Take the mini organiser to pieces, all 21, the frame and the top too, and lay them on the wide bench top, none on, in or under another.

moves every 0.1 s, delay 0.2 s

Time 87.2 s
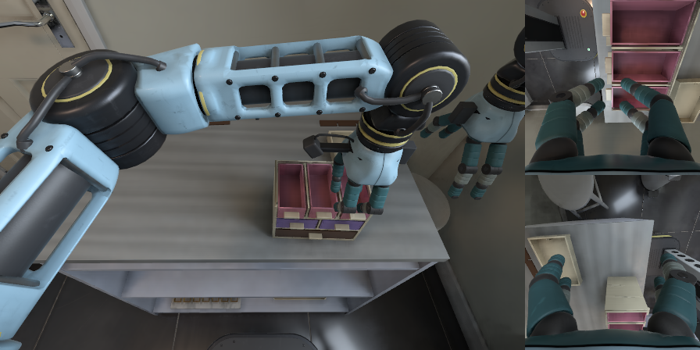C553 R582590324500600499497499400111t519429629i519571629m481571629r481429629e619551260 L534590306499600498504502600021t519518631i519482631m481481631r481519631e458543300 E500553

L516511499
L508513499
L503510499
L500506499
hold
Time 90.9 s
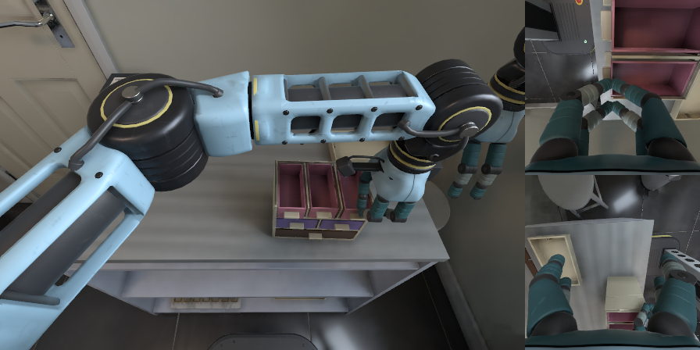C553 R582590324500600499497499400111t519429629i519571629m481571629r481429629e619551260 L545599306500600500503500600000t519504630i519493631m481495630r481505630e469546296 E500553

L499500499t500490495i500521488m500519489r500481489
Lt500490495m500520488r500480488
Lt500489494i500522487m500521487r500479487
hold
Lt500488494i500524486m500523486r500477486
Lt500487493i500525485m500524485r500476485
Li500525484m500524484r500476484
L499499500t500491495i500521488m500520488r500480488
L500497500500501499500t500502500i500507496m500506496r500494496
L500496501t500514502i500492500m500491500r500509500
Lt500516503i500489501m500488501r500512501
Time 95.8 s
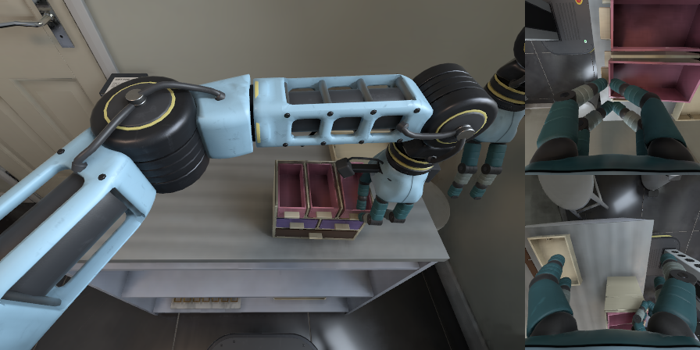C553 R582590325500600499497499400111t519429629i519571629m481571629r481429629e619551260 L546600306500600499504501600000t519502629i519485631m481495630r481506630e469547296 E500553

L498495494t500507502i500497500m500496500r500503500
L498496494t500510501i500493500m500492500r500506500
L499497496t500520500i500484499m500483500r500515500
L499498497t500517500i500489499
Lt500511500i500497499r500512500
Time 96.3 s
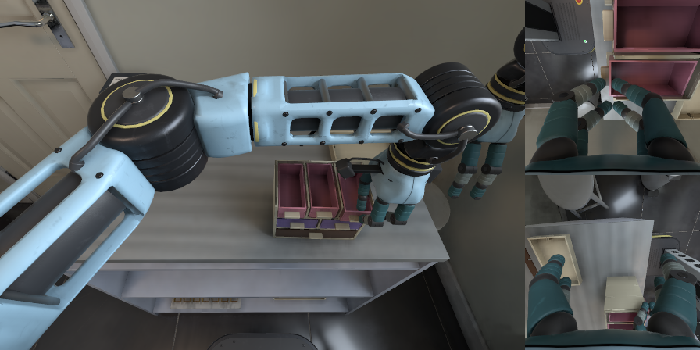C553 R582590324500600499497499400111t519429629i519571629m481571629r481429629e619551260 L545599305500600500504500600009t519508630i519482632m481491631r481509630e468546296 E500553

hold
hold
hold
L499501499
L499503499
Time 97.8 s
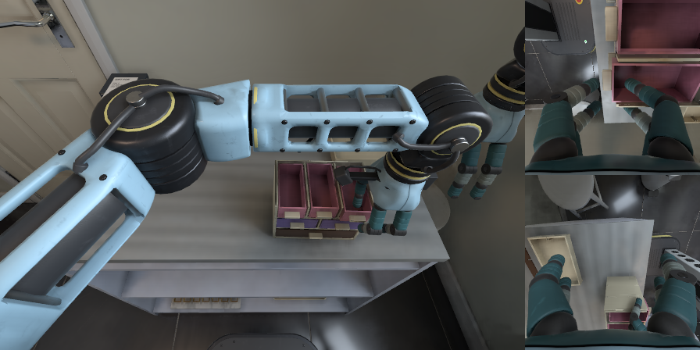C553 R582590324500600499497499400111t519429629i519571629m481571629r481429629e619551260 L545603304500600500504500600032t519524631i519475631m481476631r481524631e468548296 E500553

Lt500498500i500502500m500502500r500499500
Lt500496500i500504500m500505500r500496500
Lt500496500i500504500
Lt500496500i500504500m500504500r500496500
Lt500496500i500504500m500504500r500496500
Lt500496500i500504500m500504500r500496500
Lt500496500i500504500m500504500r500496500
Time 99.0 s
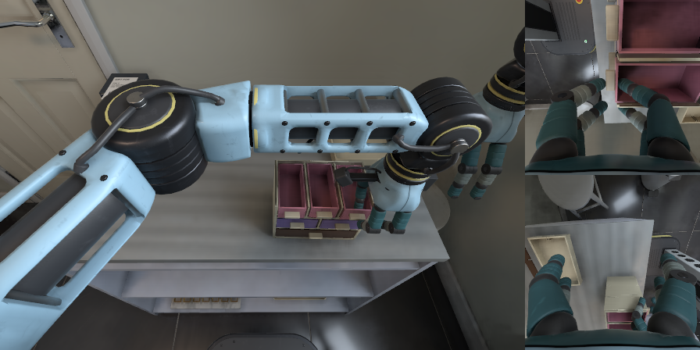C553 R582590324500600499497499400111t519429629i519571629m481571629r481429629e619551260 L545603304500600500504500600014t519514631i519484631m481486631r481515631e468548296 E500553

Li500499500m500504501r500496501
Lt500499499i500502499m500501500r500501500
Lt500492497i500512496m500508496r500493497
Lt500487495i500520492m500515492r500485492
Lt500484494i500524489m500519489r500480490
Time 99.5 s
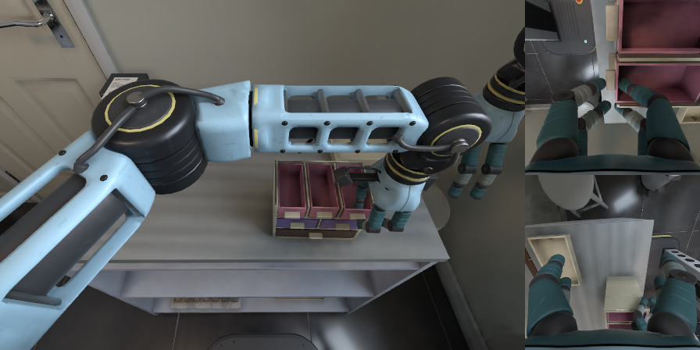C553 R582590324500600499497499400111t519429629i519571629m481571629r481429629e619551260 L545603304500600500504500600014t519514631i519484631m481491631r481511631e468548296 E500553

Lr500484491
Lt500486494
hold
L499498499
L499496499
L499494499
L499493499
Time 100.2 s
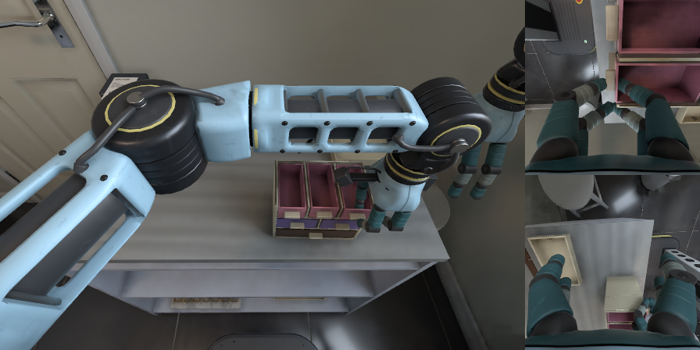C553 R582590324500600499497499400111t519429629i519571629m481571629r481429629e619551260 L545603304500600500504500600009t519511631i519486631m481496628r481506629e468548296 E500553

L499492499
L498492499
L498492499
L498492499
L499492498
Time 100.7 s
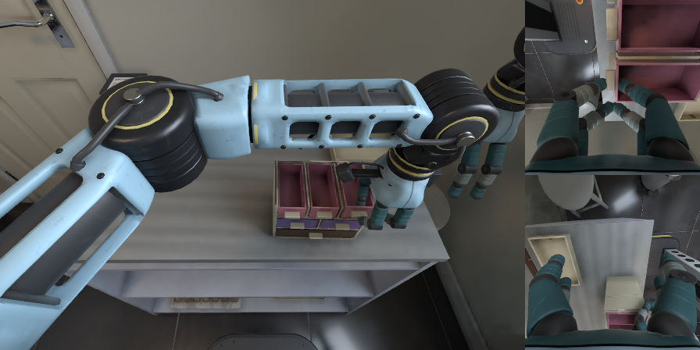C553 R582590324500600499497499400111t519429629i519571629m481571629r481429629e619551260 L545600304500600500504500600009t519511631i519486631m481496628r481506629e468547296 E500553

L499492498
hold
L499496499
hold
hold
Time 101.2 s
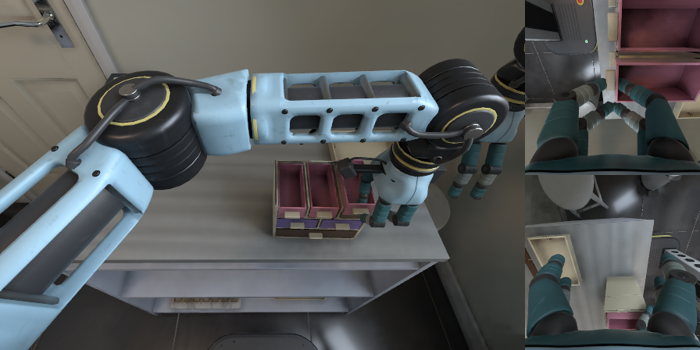C553 R582590324500600499497499400111t519429629i519571629m481571629r481429629e619551260 L545598304500600500504500600009t519511631i519486631m481496628r481506629e468546296 E500553

hold
L499494499
L499489498
L499482499
L499478499
L498476499
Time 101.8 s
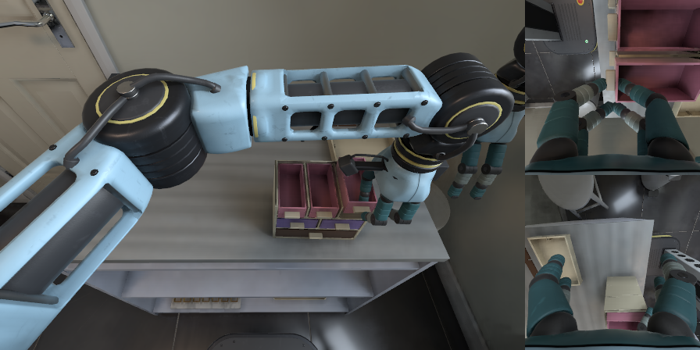C553 R582590324500600499497499400111t519429629i519571629m481571629r481429629e619551260 L545596304500600500504500600009t519511631i519486631m481496628r481506629e468545296 E500553

L497476499
L492478500
L485482501
L475489502
L464495504
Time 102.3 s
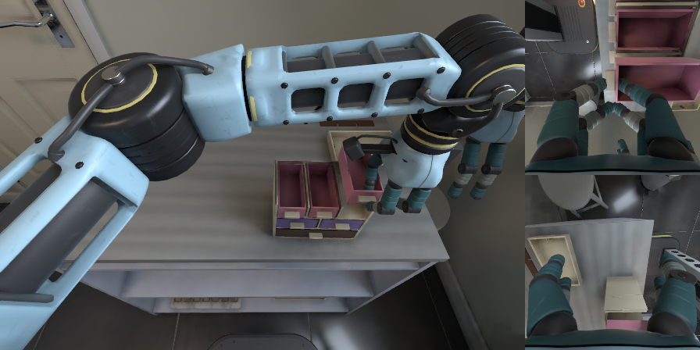C553 R582590324500600499497499400111t519429629i519571629m481571629r481429629e619551260 L544587304500600500504500600009t519511631i519486631m481496628r481506629e468541295 E500553

L453499506
L445500508
L440501509
L437501509
L436502508
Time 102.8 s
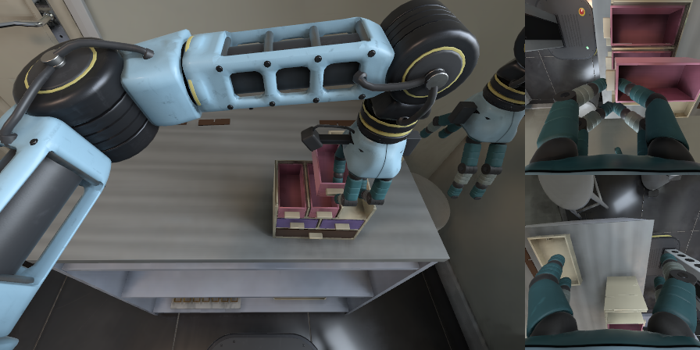C553 R582590324500600499497499400111t519429629i519571629m481571629r481429629e619551260 L529586307501600500504500600009t519511631i519486631m481496628r481506629e455540300 E500553

L436503508
L436503508
L436503509
L436504511
L437506513
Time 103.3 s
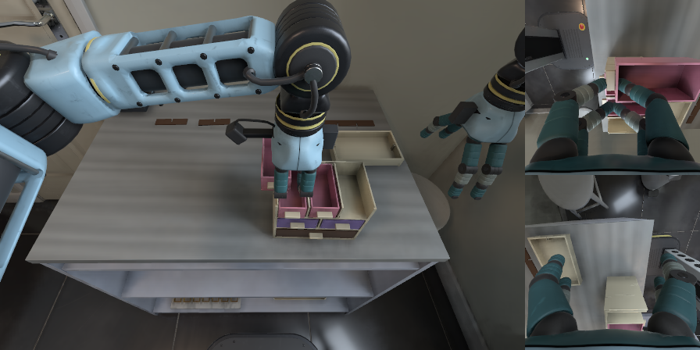C553 R582590324500600499497499400111t519429629i519571629m481571629r481429629e619551260 L506586310501600500504500600009t519511631i519486631m481496628r481506629e432542303 E500553

L438507517
L439508521
L441510524
L442512527
L443513528500499501500
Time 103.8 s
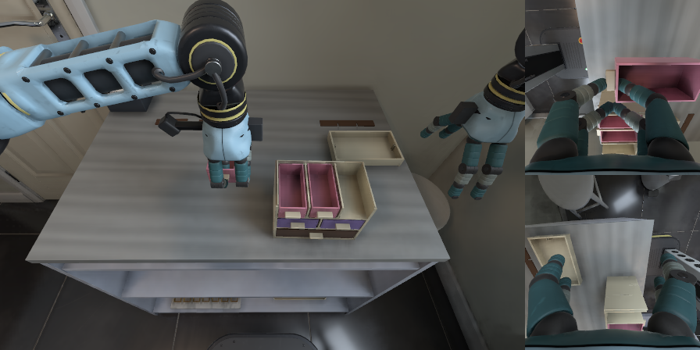C553 R582590324500600499497499400111t519429629i519571629m481571629r481429629e619551260 L483589317501600500504500600009t519511631i519486631m481496628r481506629e410545298 E500553

L444513528
L444513529
L444513529500499501500
L444513529
L444512529
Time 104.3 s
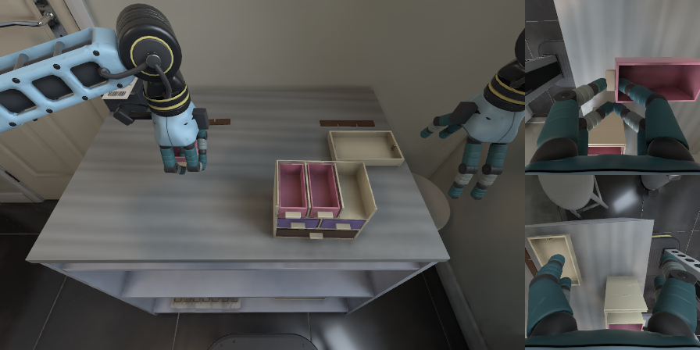C553 R582590324500600499497499400111t519429629i519571629m481571629r481429629e620551260 L461594328501600499503501600008t519511631i519486631m481496628r481506629e396549290 E500553

L445512529501499501500
L445512529
L445512529
L444512529
L444513530501499501500
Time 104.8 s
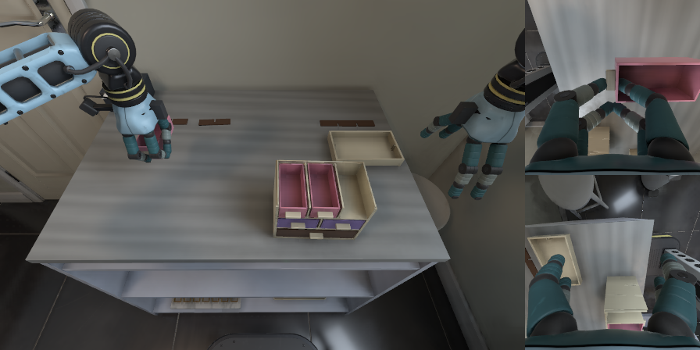C553 R582590324500600499497499400111t519429629i519571629m481571629r481429629e620551260 L440599339500600499502501600008t519511631i519486631m481496628r481506629e388552283 E500553

L444513530
L445513530
L446512530
L448512529501499501500
L450511527
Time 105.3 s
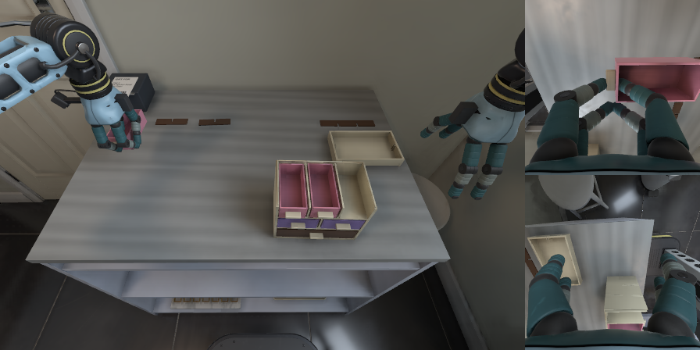C553 R582590324500600499497499400111t519429629i519571629m481571629r481429629e620551260 L417604352500600499501501600008t519511631i519486631m481496628r481506629e386554281 E500553

L456511524
L463510519501499501500
L471510515
L477511512
L482513510
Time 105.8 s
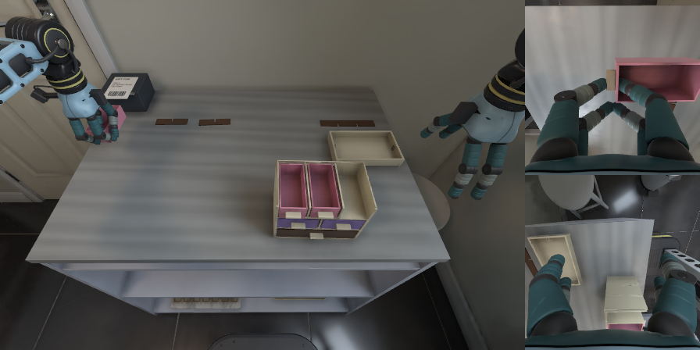C553 R582590324500600499497499400111t519429629i519571629m481571629r481429629e620551260 L400609361500600499500501600008t519511631i519487631m481496628r481506629e390555285 E500553

L485517508
L490520506
L493522503
L497524501
L499523500501500500500
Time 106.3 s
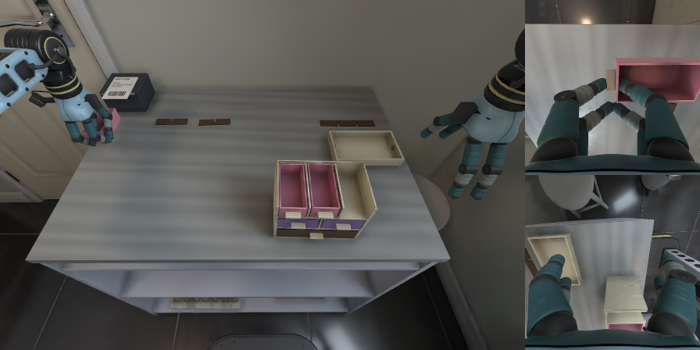C553 R582590324500600499497499400111t519429629i519571629m481571629r481429629e620551260 L395615365500600499500501600008t519511631i519487631m481496628r481506629e392557287 E500553

L500522499
L500518499
L500512499
hold
hold
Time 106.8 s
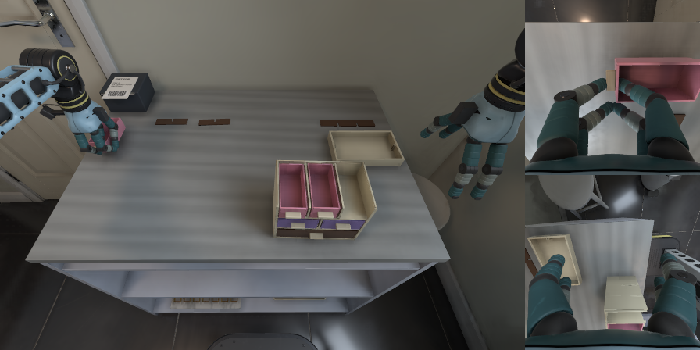C553 R582590324500600499497499400111t519429629i519571629m481571629r481429629e620551260 L394623365500600499500501600008t519511631i519487631m481496628r481506629e393560287 E500553

hold
hold
hold
hold
L501499498
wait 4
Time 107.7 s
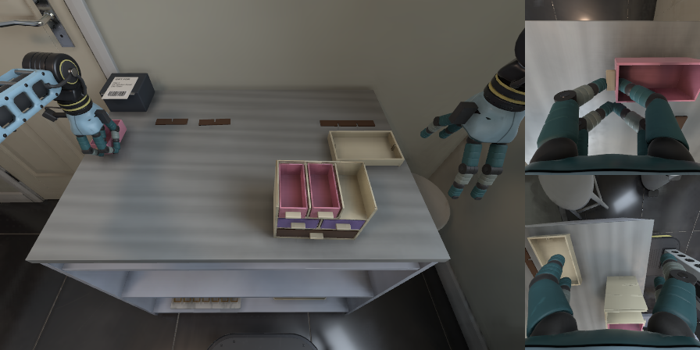C553 R582590324500600499497499400111t519429629i519571629m481571629r481429629e620551260 L394624365500600500500500600008t519511631i519487631m481496628r481506629e393561287 E500553

L500501499
L500502499
L500503499
L500503499
L500504499
L500504499
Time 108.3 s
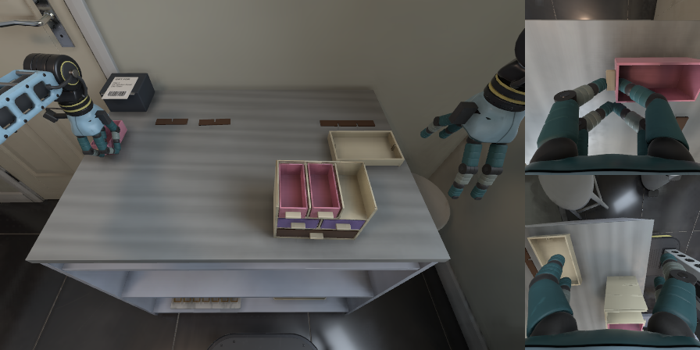C553 R582590324500600499497499400111t519429629i519571629m481571629r481429629e620551260 L394625365500600499500501600008t519511631i519487631m481496628r481506629e394561287 E500553

L500504499
L500504499
L500504499
L500504499
L500504499
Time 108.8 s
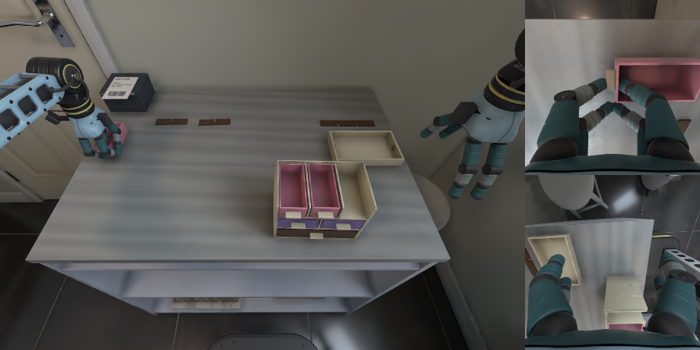C553 R582590324500600499497499400111t519429629i519571629m481571629r481429629e620551260 L394627365500600499500501600008t519511631i519487631m481496628r481506629e394562288 E500553

L500504499
L500503499
L500499499
hold
hold
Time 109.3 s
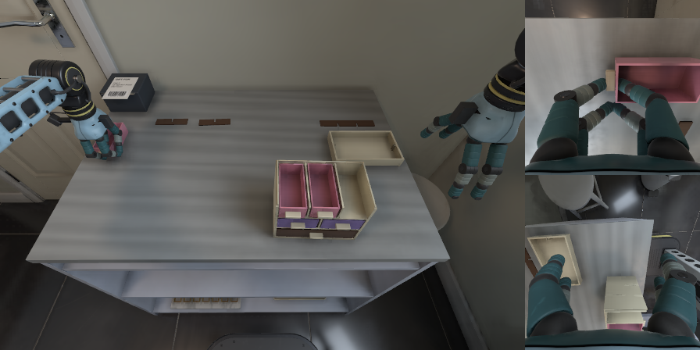C553 R582590324500600499497499400111t519429629i519571629m481571629r481429629e620551260 L394628366499600500500500600008t519511630i519486631m481496628r481506629e394562288 E500553

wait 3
Lt500491496i500514494m500509495r500491495
Lt500499499i500502499m500502499r500498499
Lt500502500i500498500m500498500r500502500
Lt500504500i500496500m500496500r500504500
Lt500508500i500493500m500490501r500508501
Lt500513500i500488499m500485501r500513501
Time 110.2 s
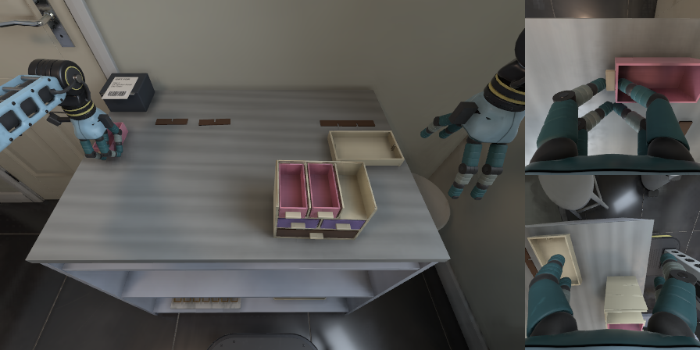C553 R582590324500600499497499400111t519429629i519571629m481571629r481429629e620551260 L394628365500600500500500600012t519513631i519484631m481494629r481508629e394562288 E500553

Lt500509501i500493500m500486502r500513502
Lm500489501
Lt500501500m500494501r500506501
hold
L500498498
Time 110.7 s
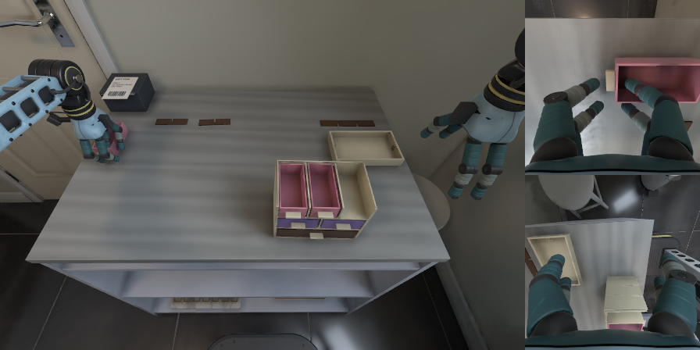C553 R582590324500600499497499400111t519429629i519571629m481571629r481429629e620551260 L394628365500600500500500600033t519524631i519475631m481478630r481522631e394562288 E500553

L500495498
L500489498
L500482499
L501477499
L500473499
L500473499
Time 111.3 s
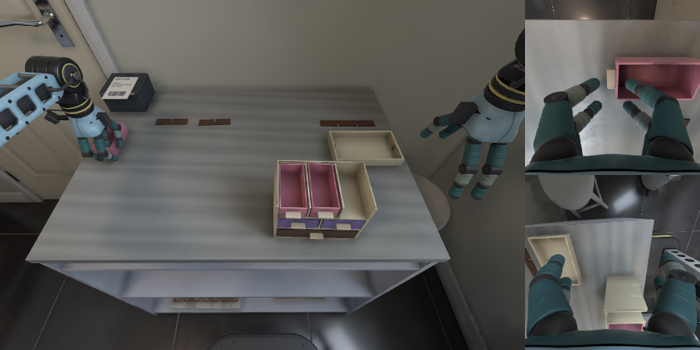C553 R582590324500600499497499400111t519429629i519571629m481571629r481429629e620551260 L394626365500600500500500600033t519524631i519475631m481476631r481524631e394561287 E500553

L500478498
L500484498
L500490498
L500495499
hold
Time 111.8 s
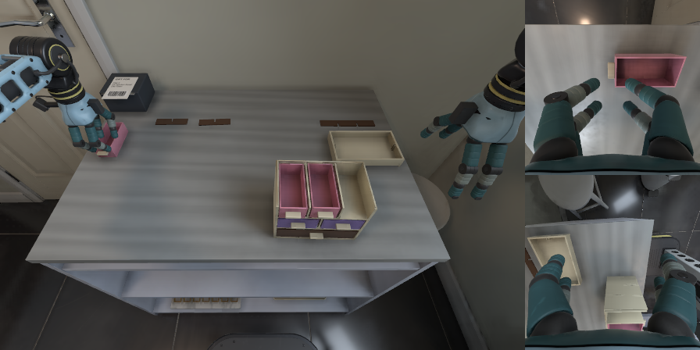C553 R582590324500600499497499400111t519429629i519571629m481571629r481429629e620551260 L394617365500600500500500600033t519524631i519475631m481476631r481524631e392558287 E500553

hold
hold
L505498496
L510496494
L520492489
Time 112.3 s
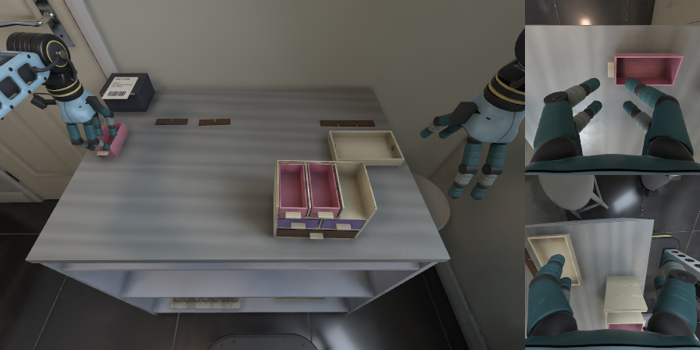C553 R582590324500600499497499400111t519429629i519571629m481571629r481429629e620551260 L394616365500600500500500600033t519524631i519475631m481476631r481524631e393557287 E500553

L530489486
L541484480
L551482475500501500500
L557479472
L562479470499501499500
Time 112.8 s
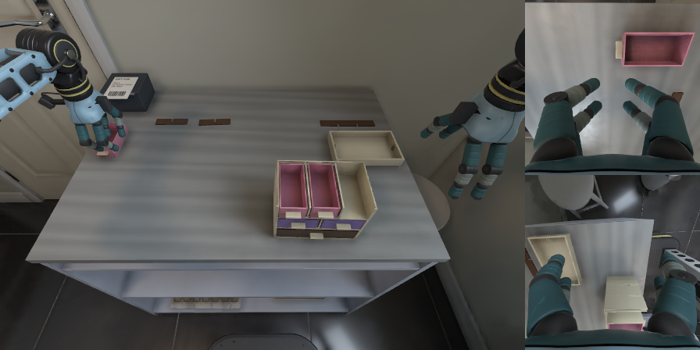C553 R582590324500600499497499400111t519429629i519571629m481571629r481429629e620551260 L406611360499600500500500600033t519524631i519475631m481476631r481524631e389556284 E500553

L563478469499501499500
L564477469
L563477469499501499500
L563477469499501499500
L563477469
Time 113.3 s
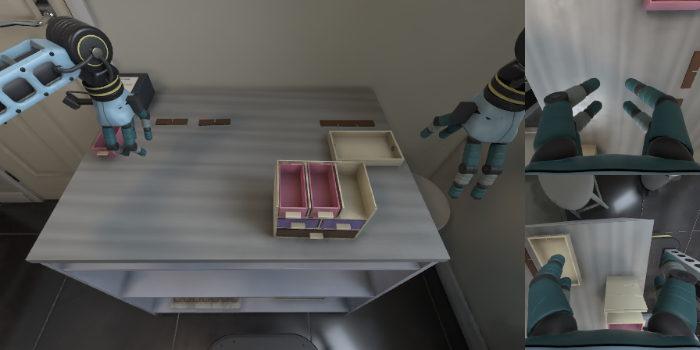C553 R582590324500600499497499400111t519429629i519571629m481571629r481429629e620551260 L428604350499600501501499600033t519524631i519475631m481476631r481524631e388555283 E500553

L563477469499501500500e519490517
Re500500501 L563478469499501500500
L563478469
L564479469499502499500e530490522
Re499502502 L564480470
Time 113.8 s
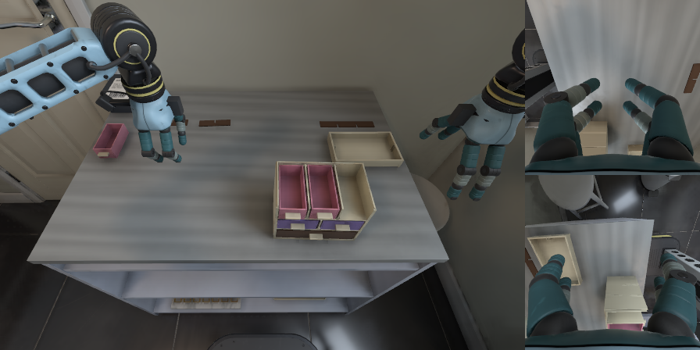C553 R582591324500600499497499400111t519429629i519571629m481571629r481429629e620552260 L452596339499600500502500600033t519524631i519475631m481476631r481524631e393553288 E500553

L565482470
L565486470e543490522
L566489470
L566492470
L567495471
